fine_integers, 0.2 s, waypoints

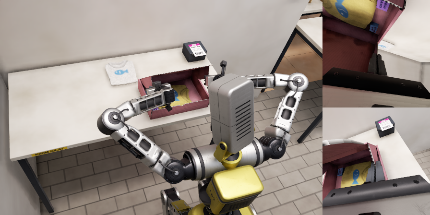R 526 -130 177, 80 2 -59, -2 -100 -6, 2. L 509 172 177, 80 6 -60, -12 99 -7, 2. Base. Camera -400 495 1196, 59 -25 -77, -28 -95 9
52556,-13050,17727,-27617,740,-13918,211,50938,17243,17711,-1739,22047,-72,211,0,0,0

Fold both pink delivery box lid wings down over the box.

51719,-13112,16140,-27494,782,-14039,0,49963,17187,16031,-1683,21245,-90,0,-12,-1,0
